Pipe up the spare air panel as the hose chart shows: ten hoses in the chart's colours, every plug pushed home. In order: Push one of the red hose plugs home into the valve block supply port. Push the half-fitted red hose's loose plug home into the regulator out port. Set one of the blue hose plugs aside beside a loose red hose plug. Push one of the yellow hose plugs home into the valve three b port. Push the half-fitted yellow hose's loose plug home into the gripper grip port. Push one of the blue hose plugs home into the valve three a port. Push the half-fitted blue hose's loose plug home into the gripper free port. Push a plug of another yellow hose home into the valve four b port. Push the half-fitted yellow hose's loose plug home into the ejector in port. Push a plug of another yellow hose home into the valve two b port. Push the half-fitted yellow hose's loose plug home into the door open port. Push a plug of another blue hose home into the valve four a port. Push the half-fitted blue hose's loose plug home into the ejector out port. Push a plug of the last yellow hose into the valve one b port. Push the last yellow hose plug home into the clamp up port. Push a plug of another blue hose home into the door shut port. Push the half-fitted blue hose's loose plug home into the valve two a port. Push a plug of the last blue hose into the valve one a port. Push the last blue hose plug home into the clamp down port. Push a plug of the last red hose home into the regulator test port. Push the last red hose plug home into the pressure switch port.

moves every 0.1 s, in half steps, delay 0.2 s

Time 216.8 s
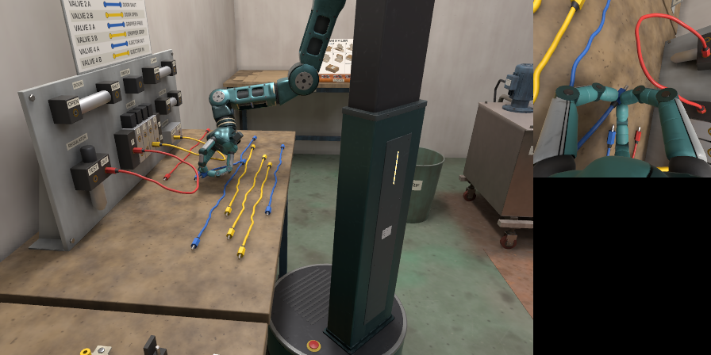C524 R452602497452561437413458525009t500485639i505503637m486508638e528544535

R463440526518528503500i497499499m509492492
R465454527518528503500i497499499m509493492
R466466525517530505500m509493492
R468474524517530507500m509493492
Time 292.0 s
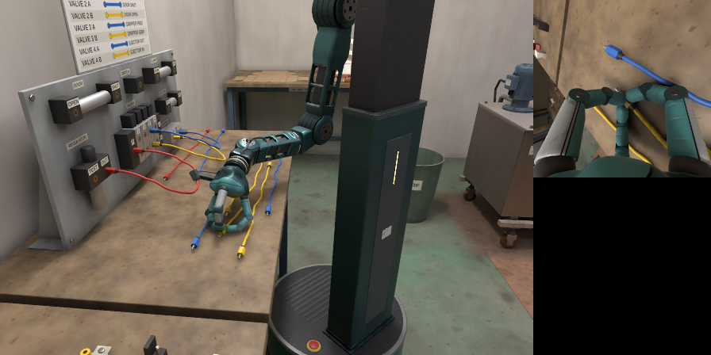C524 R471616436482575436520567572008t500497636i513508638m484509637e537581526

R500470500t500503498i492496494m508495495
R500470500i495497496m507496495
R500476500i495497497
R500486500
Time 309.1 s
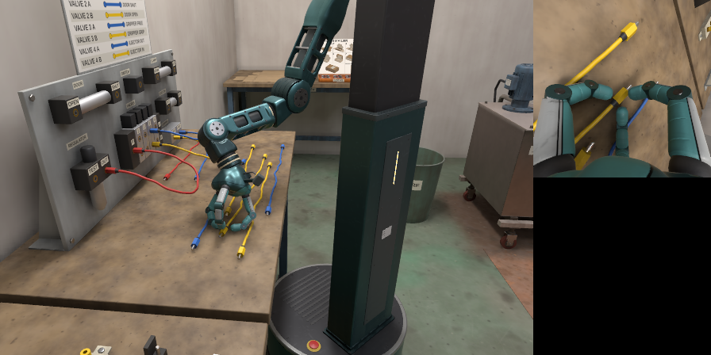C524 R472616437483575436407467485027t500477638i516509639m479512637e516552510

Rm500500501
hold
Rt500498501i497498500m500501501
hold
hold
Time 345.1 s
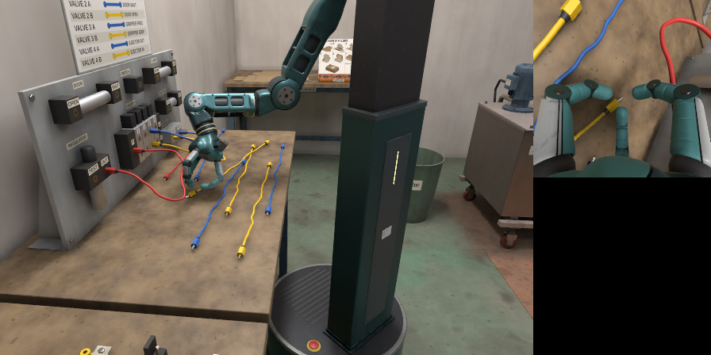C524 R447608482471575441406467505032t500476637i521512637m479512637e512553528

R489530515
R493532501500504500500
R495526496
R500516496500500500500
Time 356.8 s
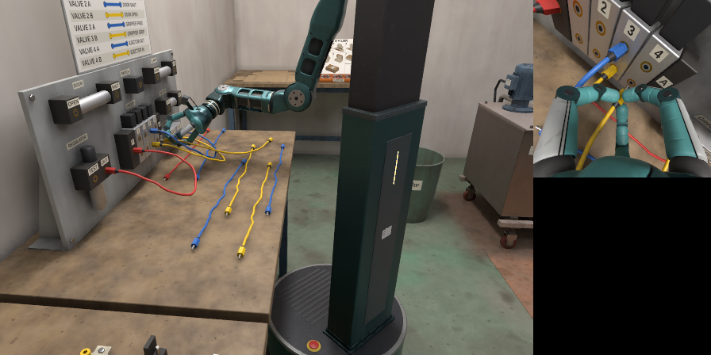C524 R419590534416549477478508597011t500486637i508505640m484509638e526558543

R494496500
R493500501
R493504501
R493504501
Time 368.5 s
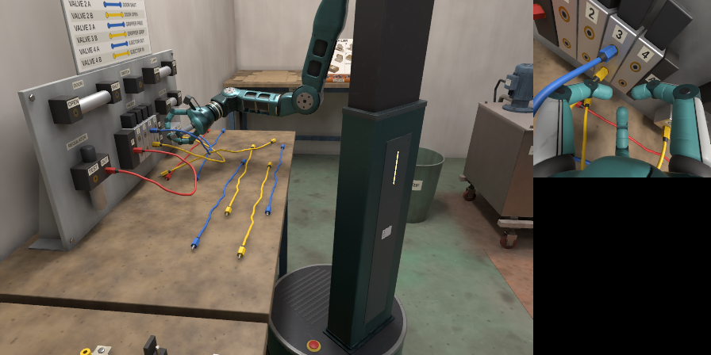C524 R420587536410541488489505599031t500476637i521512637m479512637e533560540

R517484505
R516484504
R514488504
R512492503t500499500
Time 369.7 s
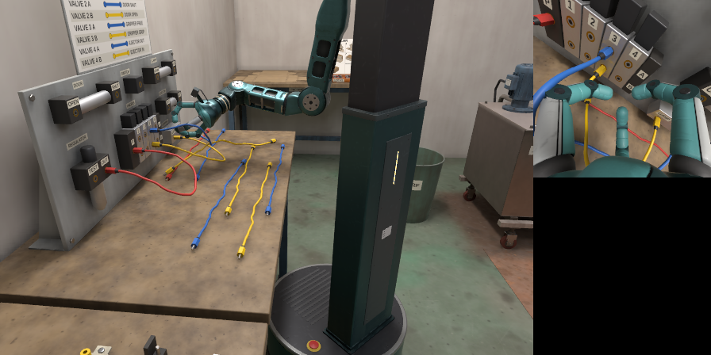C524 R425582538410541488489505599031t500476636i521512637m479512637e538561539

R503454499e500458500
R503448499t500499500e500458500
R503448499e500458500
R502454501e500458500
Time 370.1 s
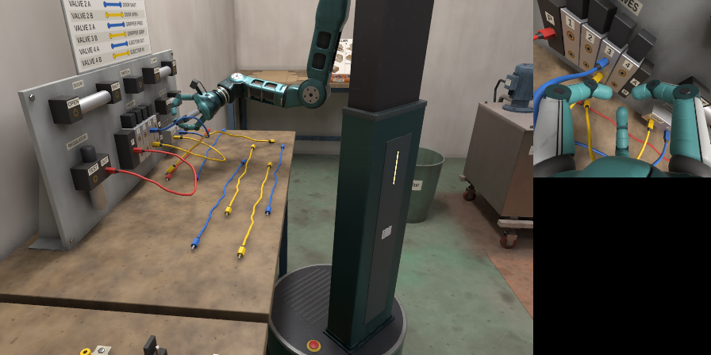C524 R425575538410541488489504599032t500475637i521512637m479512637e537555539

R501460503t500501500e500460500
R499462502e500460500
R498462499e500460500
R500470500e500460500
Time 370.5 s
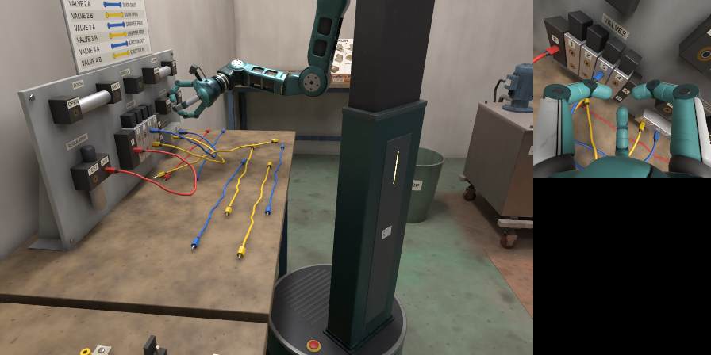C524 R426565538410541488489505599032t500475637i521512637m479512637e537546539

Re500474500
hold
R500500500
hold
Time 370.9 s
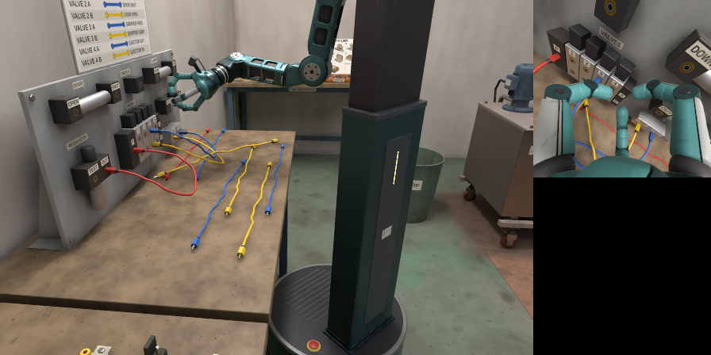C524 R426560538410541488489505599032t500476637i521512637m479512637e537538539

hold
R505506504500504496500
R512516512500510494500
R521526522501518487500
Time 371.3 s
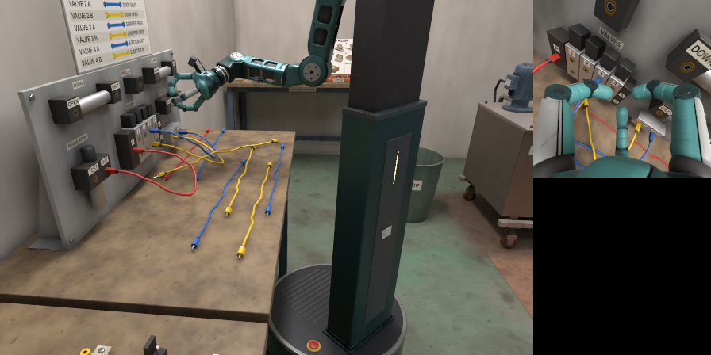C524 R426560538410541488489505599032t500476637i521512637m479512637e538539539

R529532529501524481500
R533536535500528480500
R538538540500530480500
R541534541500532480500
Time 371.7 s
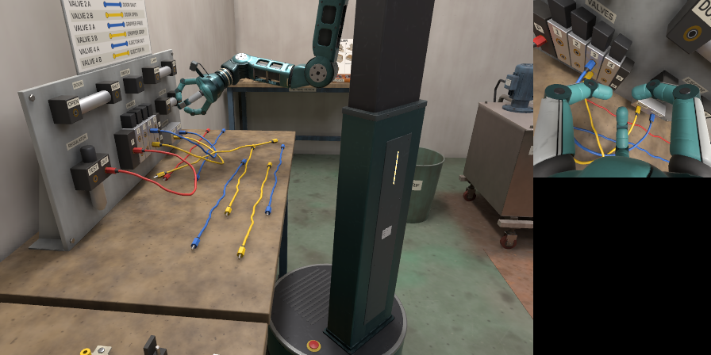C524 R431566544414551501504505600032t500476637i521512637m479512637e542539538

R544530540501532481500
R547528539501534483500
R548526540500534485500
R550524540500534485500
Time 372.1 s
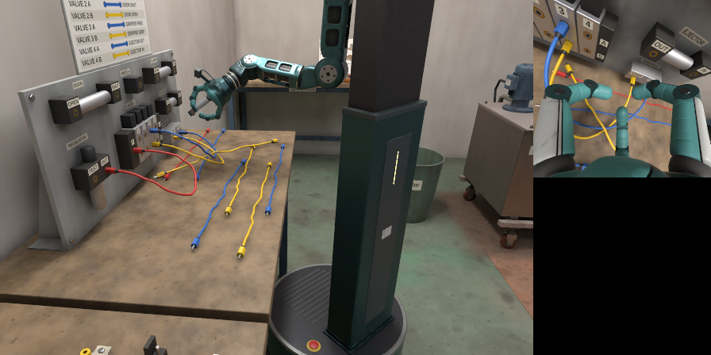C524 R440574553425563520528502596032t500476637i521512637m479512637e549539535

R550522540500534485500
R553520539499534487500
R554518537500536489500
R556520538500536489500
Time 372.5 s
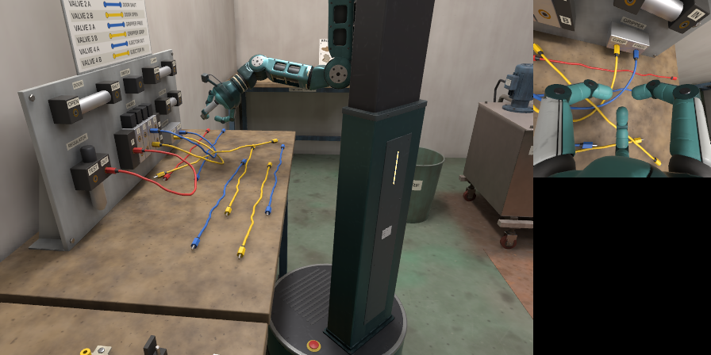C524 R452579563440571537552499586032t500476637i521512637m479512637e556539532

R556520536501534487500
R554522536501534487500
R554524536503534488500
R553526535503532488500
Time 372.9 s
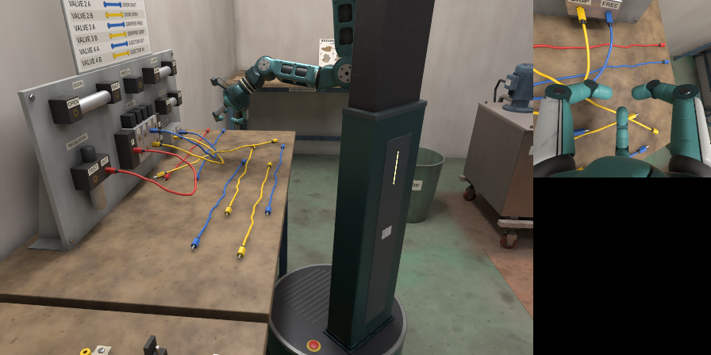C524 R464584572458575551572493569032t500476637i521512637m479512637e562538530

R553526533502532486500
R553524533501532487500
R552524532501532487500
R550522531503532488500
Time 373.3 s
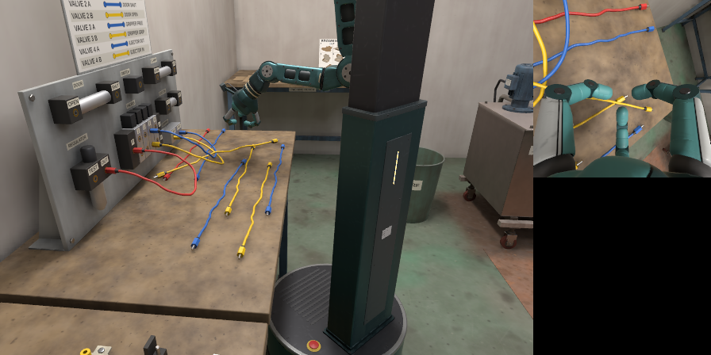C524 R477590580479578559586485550032t500476637i521512637m479512637e564538528

R548522531503532488500
R547522528500532489500
R545522527500532489500
R545524527503532488500
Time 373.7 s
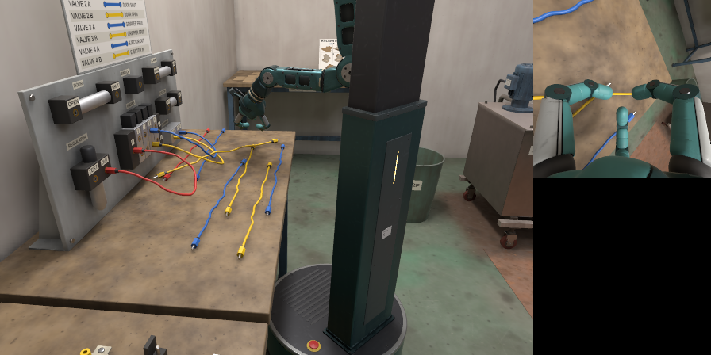C524 R488595587501578562593477528032t500476637i521512637m479512637e564538528

R545524527502532490500
R541526526503528493500
R533528525503522493500
R526530522502516494500
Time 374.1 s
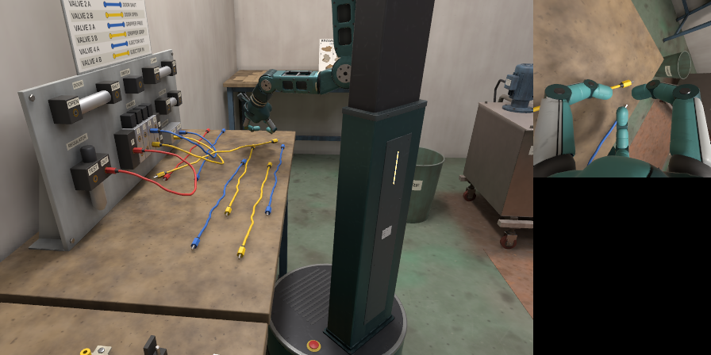C524 R499600593521577560595470505032t500476637i521512637m479512637e561538529

R519528517502510496500
R512522512
R506516507
hold
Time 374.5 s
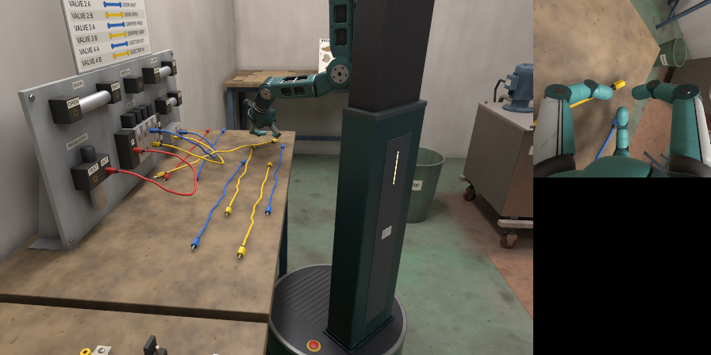C524 R504606597530575559594467494032t500476637i521512637m479512637e558539530

R502502501
hold
hold
R501502503500508500500
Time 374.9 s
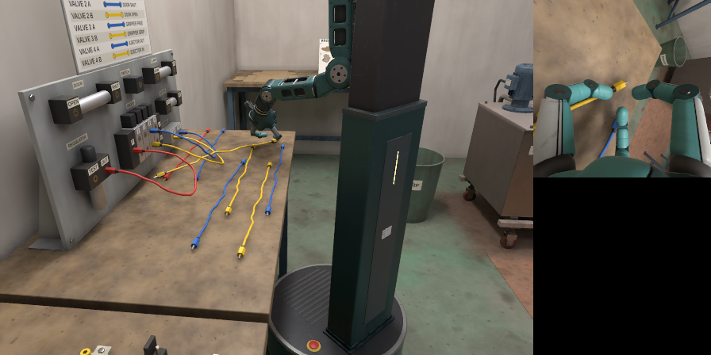C524 R505608598530575559594467494032t500476637i521512637m479512637e557539530

R503506508500514500500
R504512512500522500500
R507520514500528500500
R508524516500526500500
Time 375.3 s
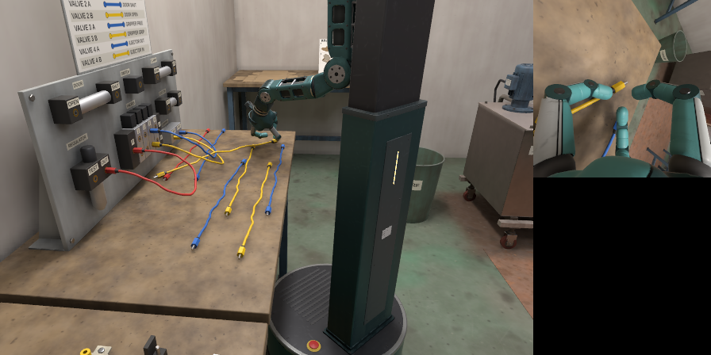C524 R505609599534575557593467487032t500476637i521512637m479512637e556539531

R509524515500522500500
R504522510502516501500
R504520506502510501500
R503514503
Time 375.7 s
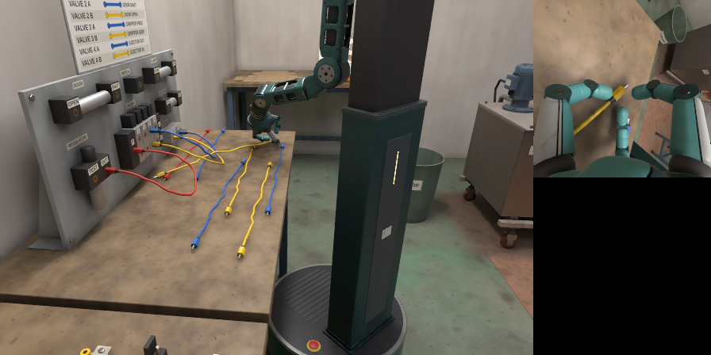C524 R507614602544575549589467470032t500476637i521512637m479512637e549539535

R501508503
R502508501t500499500
hold
hold
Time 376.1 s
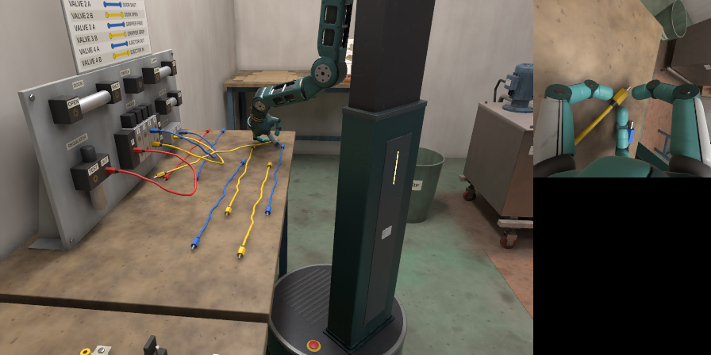C524 R508616602545575549589467467031t500476637i521512637m479512636e547539536

R500508500
R498508499
hold
R498508499500502500500t500498501m499501501
hold
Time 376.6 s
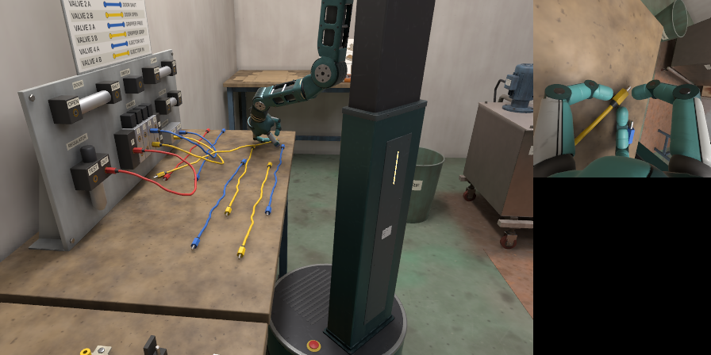C524 R508616602545575548589467468031t500477636i521512637m480512636e547539536

hold
Ri497498501
hold
hold
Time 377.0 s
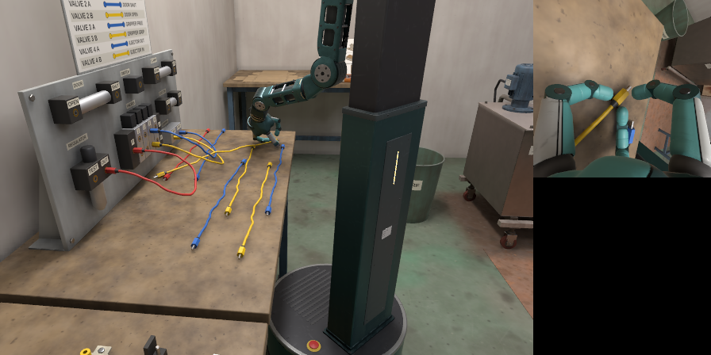C524 R507616602545575548589467467031t500477636i521512637m480512636e547539536

Ri497498501
hold
Ri497498501
hold
hold
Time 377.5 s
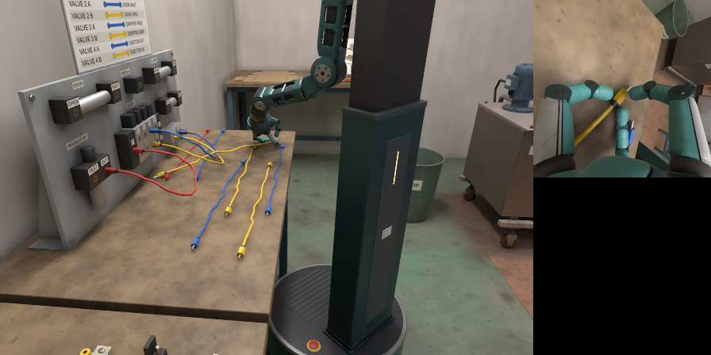C524 R507616602545575548589467467027t500477636i517510638m480512636e547539536

hold
Rt500503503i497498501m502499501
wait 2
R503508499501500498500t500501501i497498501
Rt500499501
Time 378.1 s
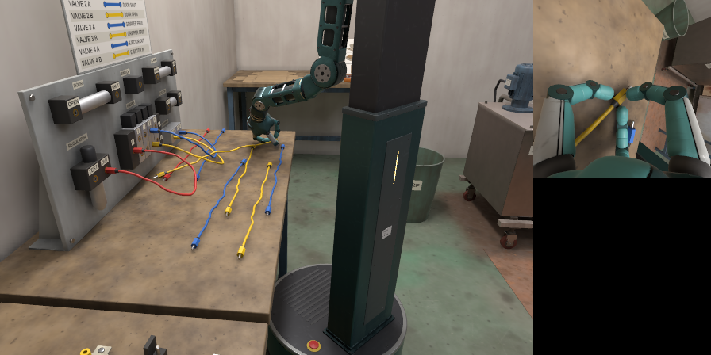C524 R507616602545575548589468467023t500479638i513508640m481511636e547539536

Ri497498501m500500502
Rm500501502
Ri497498501
Rt500501502m500500501
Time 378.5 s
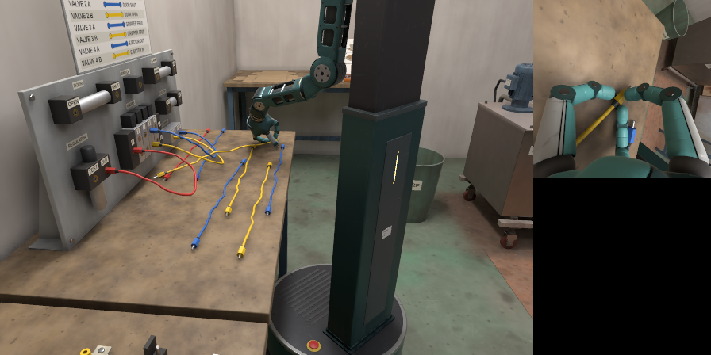C524 R507616602545575548589468467019t500479639i510506641m482511637e547539536

R504508500m501499501
hold
Rt500501501
Rt500508495i494496495m504498498
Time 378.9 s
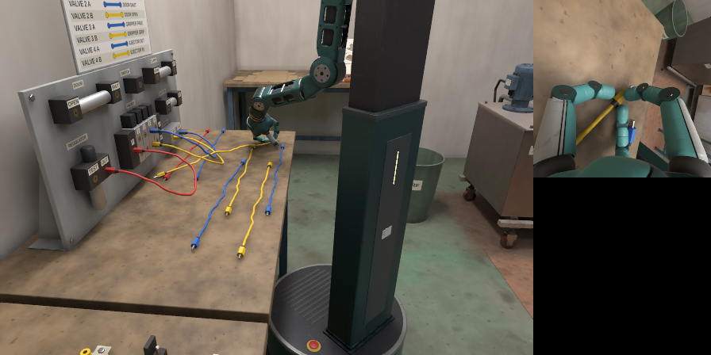C524 R507616602546575548589467467019t500480641i510506642m482510638e547539536

Rt500511495m507496498
hold
Rt500502498i495497496m502499498
Rt500504496i492496495m505497496
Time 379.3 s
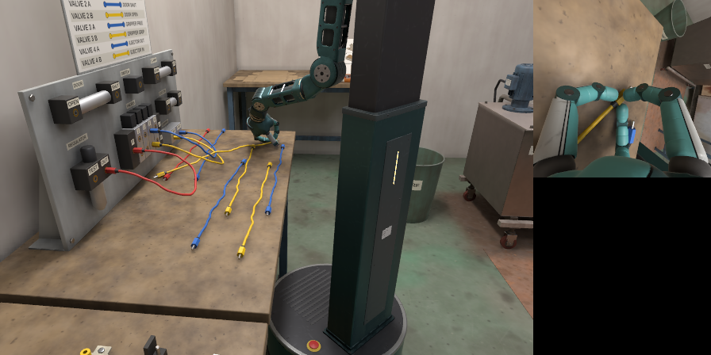C524 R507616602546575548588467467012t500486638i509505640m484509638e547539536

Rt500506494i490494493m508496493
Rt500508494i489494493m509495493
Ri490494494
Ri491495495
Rm509494493
Ri493496498
hold
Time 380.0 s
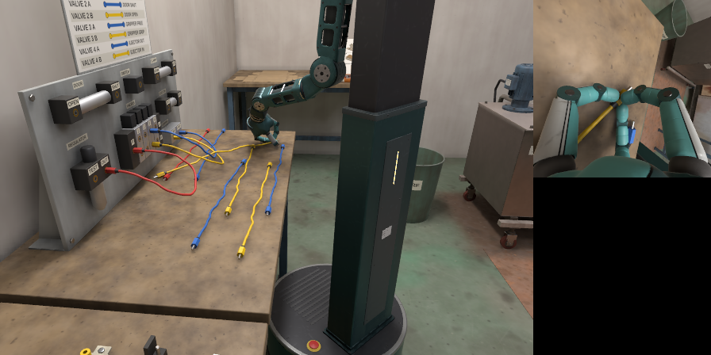C524 R507616602546575548588467467009t500486638i506503636m485509638e547539536

Rt500508493i495497499m509494493
Rm509493492
hold
Ri505503504
Ri504502503m506496495
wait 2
